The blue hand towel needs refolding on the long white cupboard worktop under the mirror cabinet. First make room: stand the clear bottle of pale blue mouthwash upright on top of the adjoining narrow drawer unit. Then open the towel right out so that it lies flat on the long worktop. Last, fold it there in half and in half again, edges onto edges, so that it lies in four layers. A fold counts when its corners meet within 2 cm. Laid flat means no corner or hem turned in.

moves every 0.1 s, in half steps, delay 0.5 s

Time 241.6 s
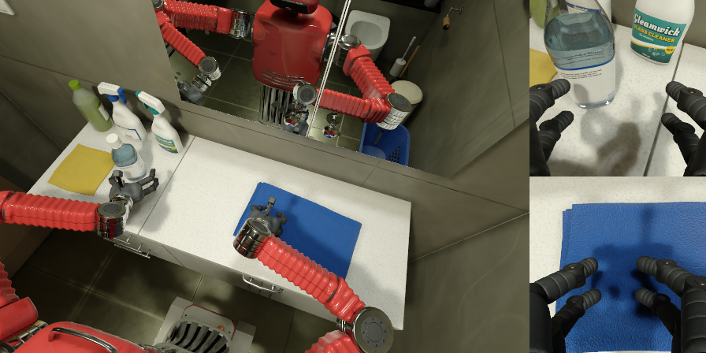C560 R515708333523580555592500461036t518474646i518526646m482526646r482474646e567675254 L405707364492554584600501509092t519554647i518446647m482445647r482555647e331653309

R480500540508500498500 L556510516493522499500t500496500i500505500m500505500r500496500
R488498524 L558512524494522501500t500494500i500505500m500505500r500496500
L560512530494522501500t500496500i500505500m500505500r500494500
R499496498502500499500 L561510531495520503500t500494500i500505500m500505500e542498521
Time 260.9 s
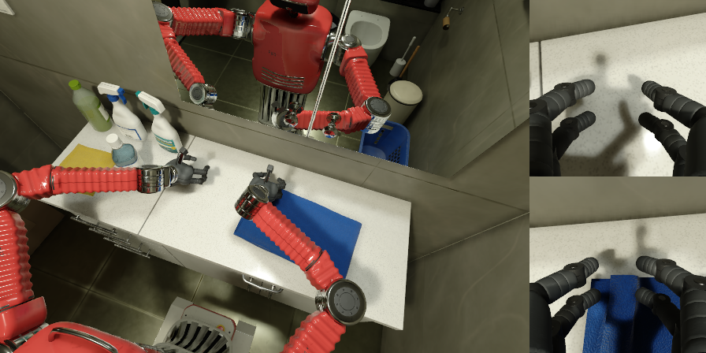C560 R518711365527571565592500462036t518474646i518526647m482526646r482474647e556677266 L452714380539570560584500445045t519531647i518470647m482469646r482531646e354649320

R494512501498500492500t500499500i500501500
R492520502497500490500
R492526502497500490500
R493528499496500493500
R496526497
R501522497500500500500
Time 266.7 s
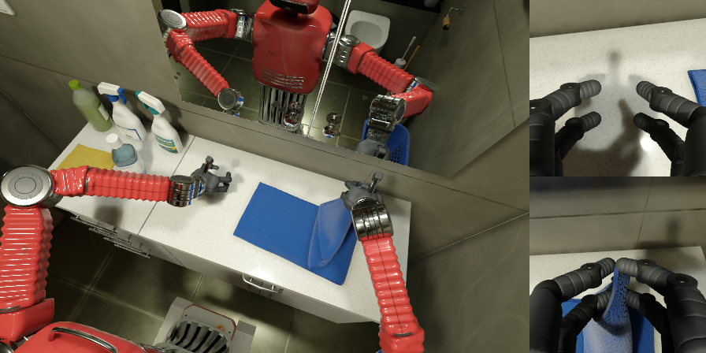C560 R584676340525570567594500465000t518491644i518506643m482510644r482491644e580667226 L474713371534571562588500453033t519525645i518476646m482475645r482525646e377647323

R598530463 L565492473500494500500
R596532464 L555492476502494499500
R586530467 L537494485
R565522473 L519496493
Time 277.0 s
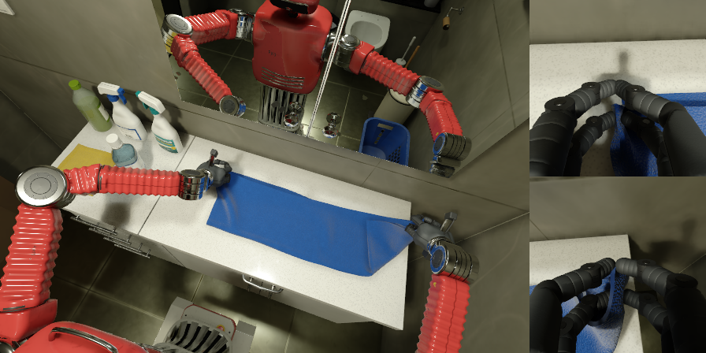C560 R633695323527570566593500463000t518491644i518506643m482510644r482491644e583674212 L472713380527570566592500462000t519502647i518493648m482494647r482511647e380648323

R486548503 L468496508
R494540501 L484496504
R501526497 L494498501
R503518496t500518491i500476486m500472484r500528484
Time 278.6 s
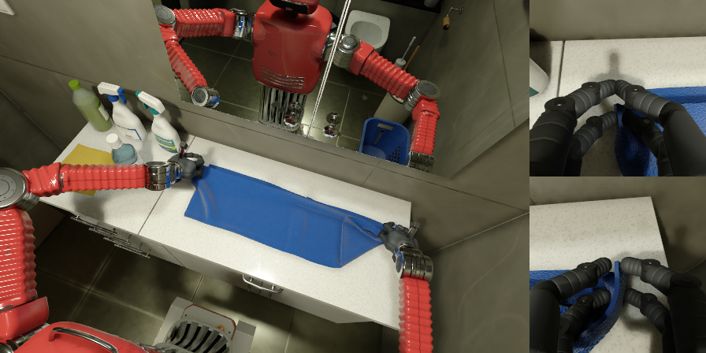C560 R626721326527570566593500462012t518486646i518513645m482514646r482484647e584682209 L450713386527570566592500462000t519502647i518493648m482494647r482512647e359649321

R504496495t500495500i500505500m500505500r500495499
R504496498t500493500i500507500m500507500r500493499
Ri500506500
Rt500497500r500495500
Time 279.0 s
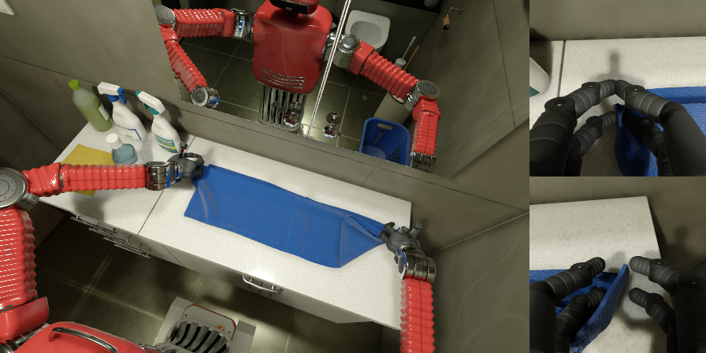C560 R627721326527570566593500462023t518480647i518520646m482519646r482478647e584682209 L450713386527570566593500462000t519502647i518493648m482494647r482512647e359649321

Rr500498500
Rr500501501
Rr500502501
Rr500503501
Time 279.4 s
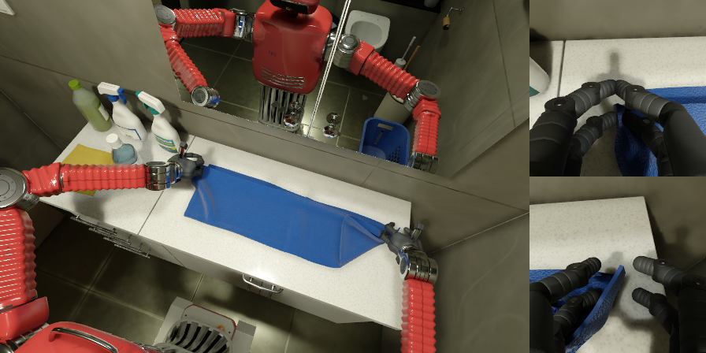C560 R628721325527570566593500462033t518475647i518524647m482524646r482472646e584682209 L450713386527570566593500462000t519502647i518493648m482494647r482512647e359649321

Rr500503500
Rr500503500
hold
hold
Rr500502500
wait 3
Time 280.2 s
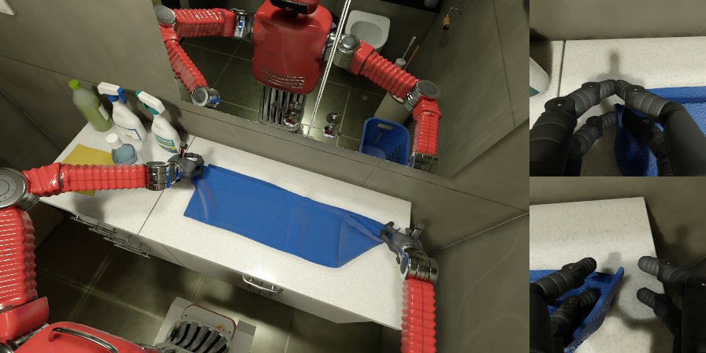C560 R628721325527570566593500462040t518472647i518528647m482528646r482471647e584682209 L450713386527570566593500462000t519502647i518493648m482494647r482511647e359649321

hold
hold
hold
hold
hold
Rr500501499
hold
hold
hold
hold
hold
hold
hold
Rr500500501
hold
hold
hold
hold
hold
hold
hold
Rr500500499
hold
hold
Rr500499500
hold
hold
hold
hold
hold
hold
hold
Rr500500501
hold
hold
Rr500501500
hold
hold
hold
hold
hold
hold
hold
Rr500500499
hold
hold
hold
hold
Rr500501500
hold
hold
hold
hold
Rr500500501
hold
hold
hold
hold
hold
hold
hold
Rr500501499
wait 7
Rr500500501
hold
hold
hold
hold
Rr500500499
hold
hold
hold
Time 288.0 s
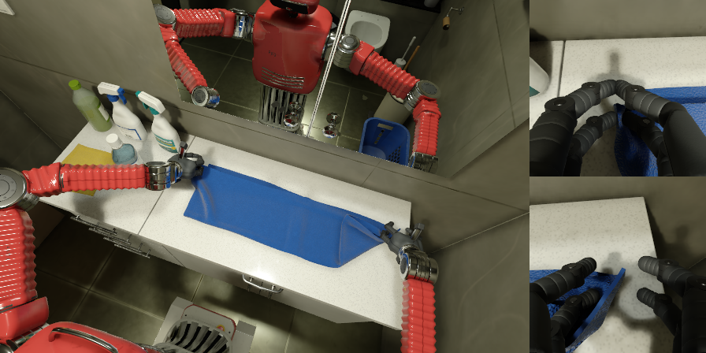C560 R628721325527570566593500462040t518472647i518528647m482528646r482472646e584682209 L450713386527570566593500462000t519502647i518493648m482494647r482511647e359649321

hold
hold
hold
hold
hold
hold
hold
Rr500500501
hold
hold
hold
hold
hold
hold
hold
Rr500500499
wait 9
Rr500500501
hold
hold
hold
hold
hold
hold
hold
Rr500500499
hold
hold
hold
hold
hold
hold
R498488496
R498476496
R499458494
R495446494
R484446495
R468456499t500499500i500501500m500501500r500499500
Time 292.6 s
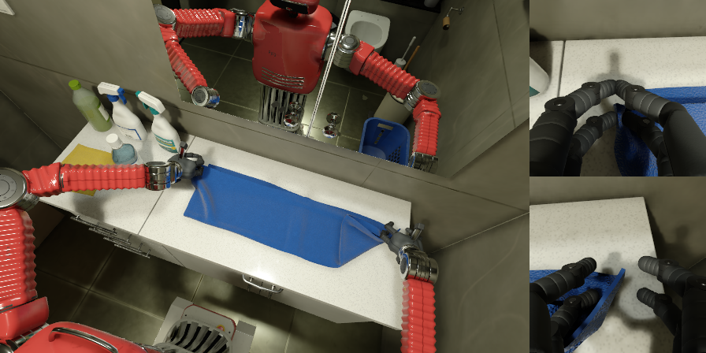C560 R628721325527570566593500462040t518472647i518528647m482528646r482472646e584682209 L450713386527570566593500462000t519502647i518493648m482494647r482511647e359649321

R445470503500498500500
R424484506498496501500t500498500i500502500m500502500e501490493
R412494508500496500500i500501500e501494493
R407498508500496500500i500501500r500498500e501494493
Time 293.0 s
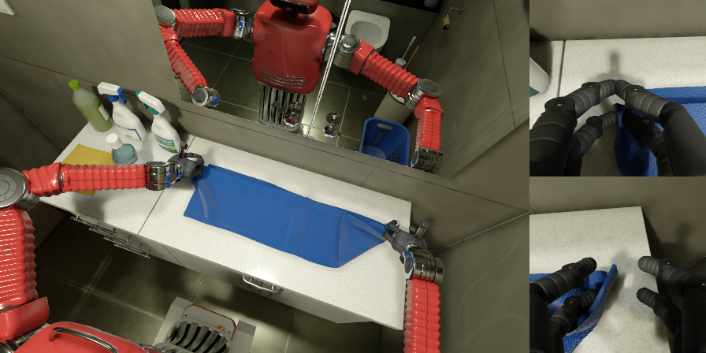C560 R628714324527570566593500462040t518472647i518528647m482528646r482472646e584680209 L450713386527570566593500462000t519502647i518493648m482494647r482511647e359649321

R405504509500494500500t500499500i500501500m500501500
R408500509t500499500m500501500
R416500508501496502500i500501500
R424498506499496503500
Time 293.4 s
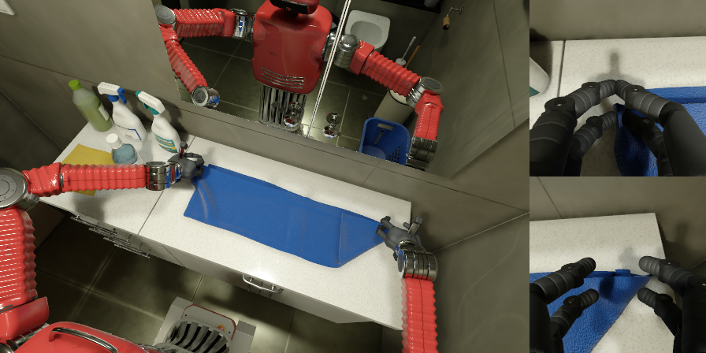C560 R619708325526570566593500463041t518471647i518529647m482528646r482471646e584678207 L450713386527570566593500462000t519502647i518493648m482494647r482511647e359649321

R448500504498496501500
R470498502
R487498500
hold
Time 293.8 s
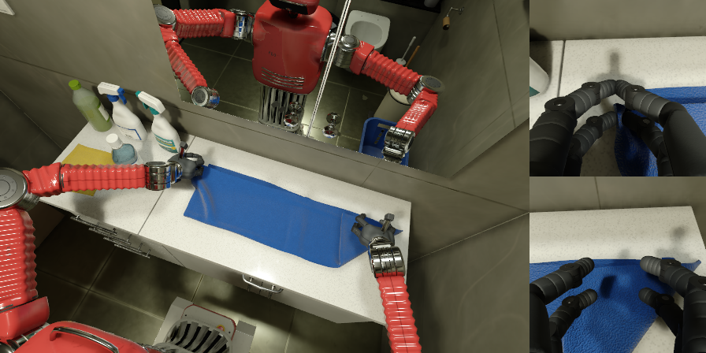C560 R597708327525570567594499466044t518470647i518530647m482530646r482470646e584678206 L450713386527570566593500462000t519502647i518493648m482494647r482511647e359649321

hold
hold
hold
hold
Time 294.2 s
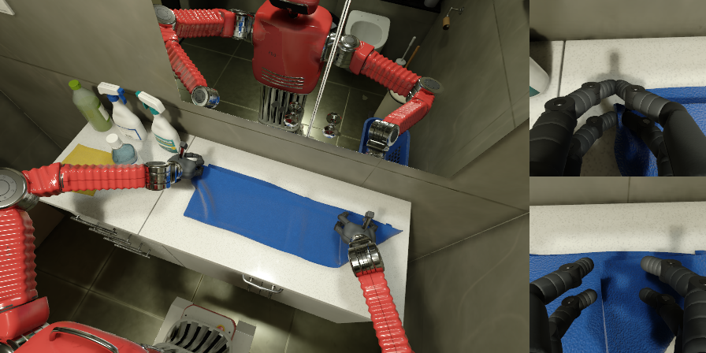C560 R586709329523571567595500468045t518469647i518530647m482530646r482469646e584678208 L450713386527570566593500462000t519502647i518493648m482494647r482511647e359649321

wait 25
R499504507501500497500
R500512518500500496500t500501500i500499500m500499500r500501500
R500522530496500493500t500503499i500495499m500495499r500504499
R502526535497500490500t500501500i500499500m500499500r500501500
R500528530498500492500t500502500i500497500m500497500r500503500
R500528518t500500501i500501501m500501501r500499501
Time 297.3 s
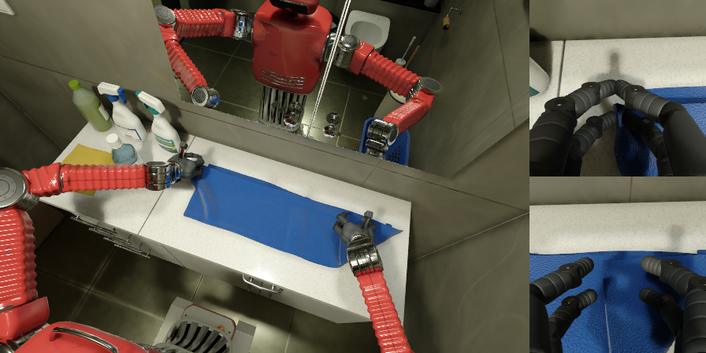C560 R585709329522571567595500469045t518469647i518530647m482530646r482469646e584678209 L450713386527570566593500462000t519502647i518493648m482494647r482511647e359649321

R501524506i500501500
R500522500i500501500r500500501
R499514498
R499508498t500503500i500498500m500498500r500502500
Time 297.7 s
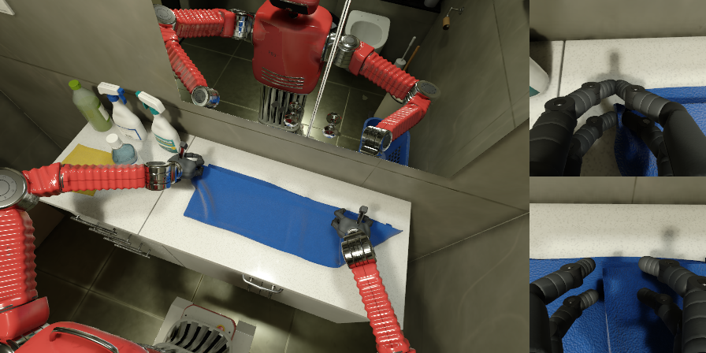C560 R585712333525571566595496469041t518471646i518528646m482528646r482471646e583680215 L450713386527570566593500462000t519502647i518493648m482494647r482511647e359649321

Rt500503499i500497499m500496499r500503499
R501498497t500508498i500489498m500489497r500511497
R503498496t500503500i500498500m500497500r500503500
Rt500504501i500497501m500496501r500504501
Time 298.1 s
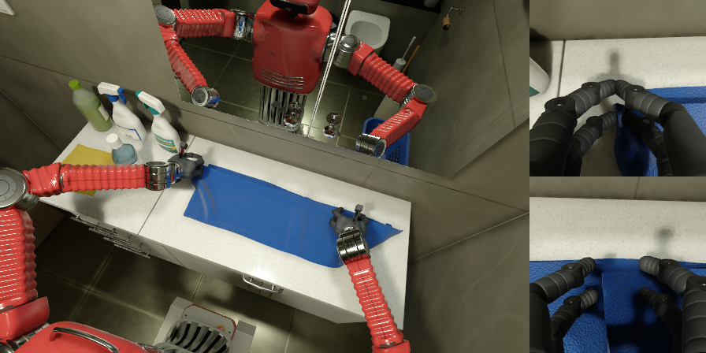C560 R586719337527571565595493469041t518471647i518529647m482528647r482471647e583681217 L450713386527570566593500462000t519502647i518493648m482494647r482511647e359649321

R502496499t500501500i500498500m500498500r500502500
R504496498t500509497i500486496m500486496r500514496
Rt500503500i500498500m500498500r500502500
Rt500503501i500498501m500498501r500502501
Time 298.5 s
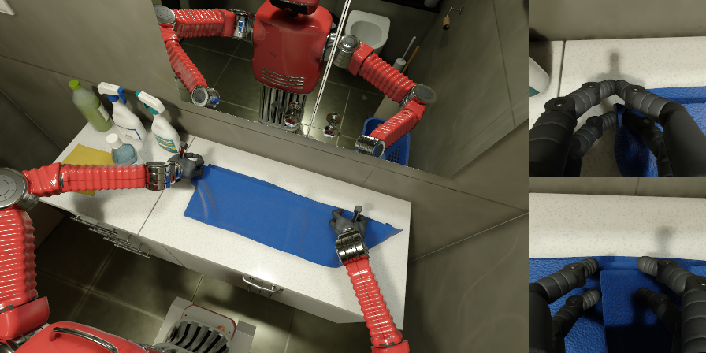C560 R586721337527571566595493469034t518475646i518525646m482525646r482475646e583682217 L450713386527570566593500462000t519502647i518493648m482494647r482511647e359649321

R501498497t500501502i500500502m500499502r500500502
R503498496t500504499i500494499m500494499r500506499
Rt500513495i500481493m500481493r500519493 L499496498
R502496499t500502500i500499500m500499500r500501500
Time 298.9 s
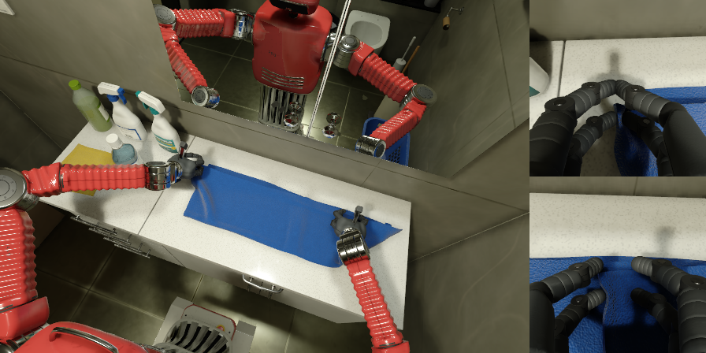C560 R587721337527571566595493469023t518480646i518519645m482519645r482481645e583682217 L450713386527570566593500462000t519502647i518493648m482494647r482511647e359649321

R502496499t500501502i500501502m500499502r500500502
Rt500499503i500503504m500504502r500496502
R503498496t500503501
R503498496t500505500i500496500
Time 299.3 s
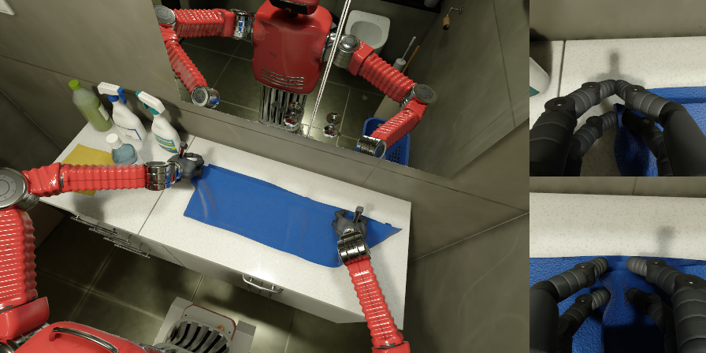C560 R587721337527571566595493469015t518484647i518515646m482515646r482484646e583682217 L450713386527570566593500462000t519502647i518493648m482494647r482511647e359649321

Rt500506500i500495500
Rt500505500i500495500
R501494497t500506500i500495500
R502490495t500506499i500493499
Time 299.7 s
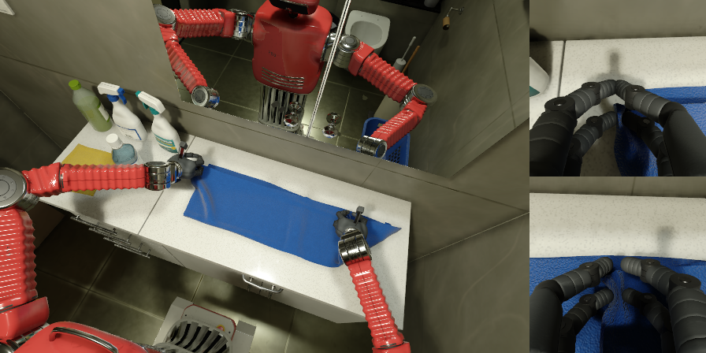C560 R587721337527571566595493469007t518489647i518511646m482512646r482487646e583682216 L450713386527570566593500462000t519502647i518493648m482494647r482511647e359649321

R507476487t500504499m500499500r500502500
R510462479t500510495i500485493m500488496r500513496
R511452474t500519489i500473484m500476488r500525488
R509454475t500527483i500462474m500467480r500534480
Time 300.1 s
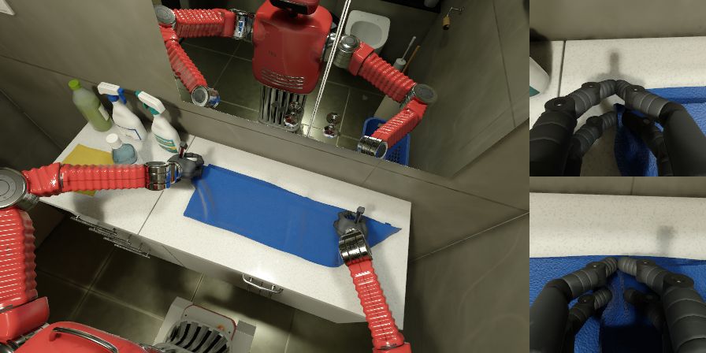C560 R588721336527571566595493469000t518494647i518508647m482513646r482486647e583682216 L450713386527570566593500462000t519502647i518493648m482494647r482511647e359649321

R510466479t500527482i500462473m500467480r500533479
R505478488i500462473m500468480
R502488495
hold
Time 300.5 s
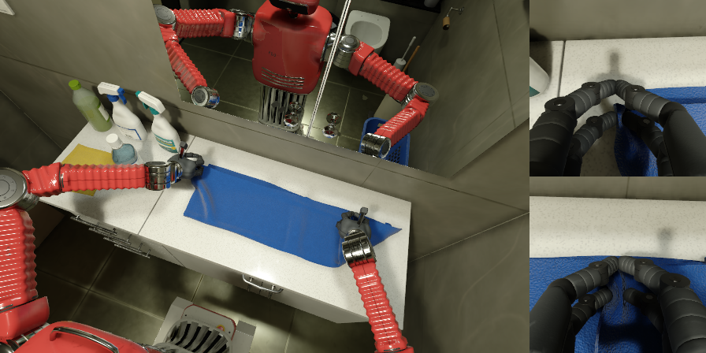C560 R589717334527571565595493468000t518495648i518507648m482512646r482488646e583681214 L450713386527570566593500462000t519502647i518493648m482494647r482511647e359649321

Rt500526483
hold
hold
hold
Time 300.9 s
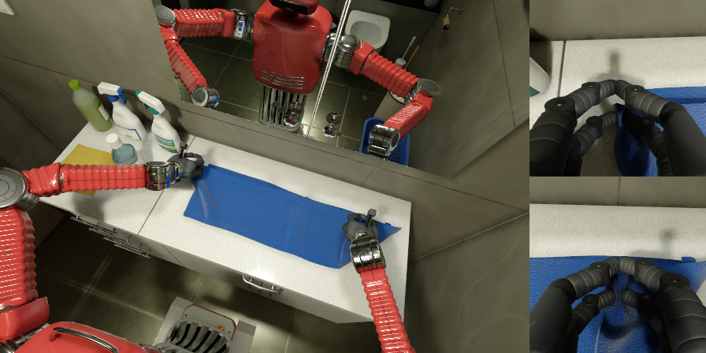C560 R591710330527570566595493469000t518497647i518506648m482509645r482491645e584679210 L450713386527570566593500462000t519502647i518493648m482494647r482511647e359649321

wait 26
R504492487500504500500
R509486475501512502500
R518476457502520504500
R524470447503524505500
R528468441503528505500
R528470436503530505500
R526480437503528505500
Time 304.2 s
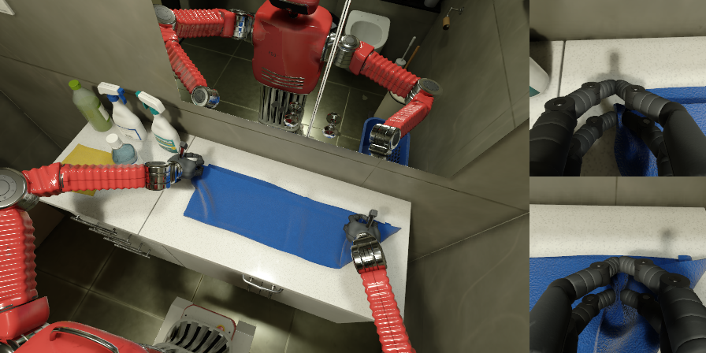C560 R592709328528571565594493466000t518497647i518506648m482509645r482491645e584679210 L450713386527570566593500462000t519502647i518493648m482494647r482511647e359649321

R526492437502528504500
R528508436501528502500
R526522437500528500500
R526528437500528500500
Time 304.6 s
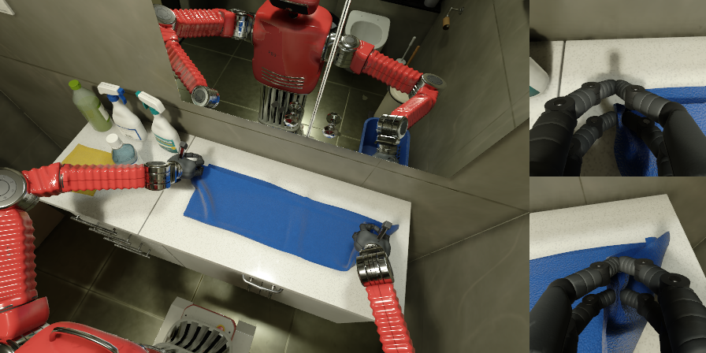C560 R597704317537571560586497450000t518497647i518506648m482509645r482491645e584677203 L450713386527570566593500462000t519502647i518493648m482494647r482511647e359649321

R524526438500528500500r500531480
R523528441500526500500
R521528442500524500500
R516528449498520501500
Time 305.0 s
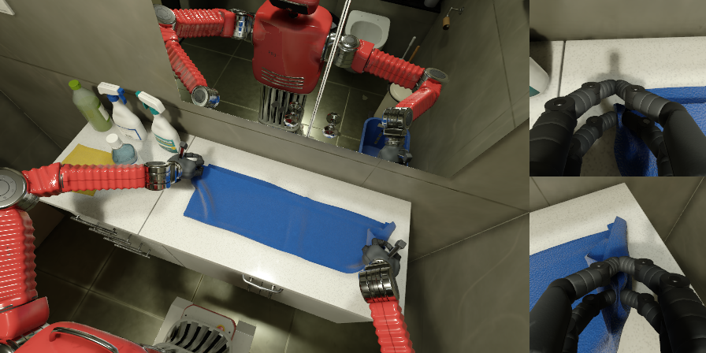C560 R602703306546571554576500435000t518497647i518506648m482509645r482491645e584677194 L450713386527570566593500462000t519502647i518493648m482494647r482511647e359649321

R509528457498516501500
R504526464500510500500
R503524467500508500500
R503516476500506500500
